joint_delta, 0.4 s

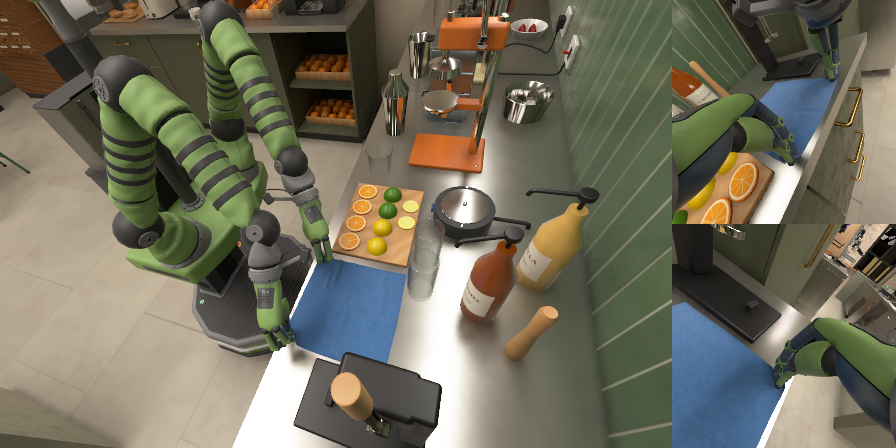R joints 118 -41 103 119 147 -33 -80, 555 -365 22, 8 -6 -100, 21 -98 7, 0, tips 14 36 146, 23 45 144, 6 47 144. L joints -46 37 -12 108 11 3 -19, 556 -161 22, 6 -15 -99, -74 66 -14, 0, tips 15 -34 146, 24 -44 144, 6 -43 145. Torso joints 374. Camera 828 -546 707, -30 56 -77, 94 32 -14

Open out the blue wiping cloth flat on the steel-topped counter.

R500500500501500500500504t501493501i499509499m500508499 L500500500500500501500503t500505501i499490499m500489499
